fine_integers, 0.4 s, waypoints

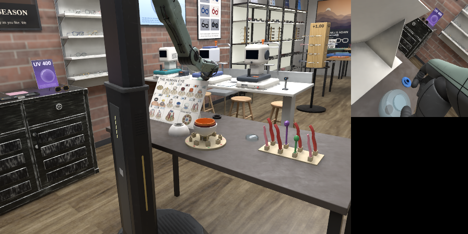R 512 371 904, -1 2 -100, -46 89 3, 30, tips 22 22 129, 22 90 130, 8 53 90, -14 49 80. Base. Camera -512 -1084 1314, 49 82 -29, 85 -52 -4
51210,37068,90436,7478,-30485,-402,2995,2178,2232,12917,2188,9017,13046,809,5259,8954,-1374,4852,7962,0,0,0

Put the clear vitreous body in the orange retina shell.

51281,36784,86710,7462,-30487,-401,3032,2172,2229,12908,2183,9030,13050,760,5256,8954,-1326,4849,7973,2,1,6
